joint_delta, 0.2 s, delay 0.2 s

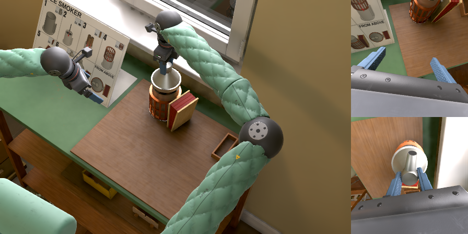R joints 115 25 -106 82 -68 88 153, 872 -59 1036, 0 0 -100, 98 -17 0, 37. L joints 108 55 -92 123 -88 68 28, 698 146 1024, 36 -34 -87, -67 -74 1, 110. Torso joints 505. Camera -221 -411 2320, 57 16 -81, 33 -94 5

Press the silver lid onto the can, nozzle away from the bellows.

R493501497505494491503491
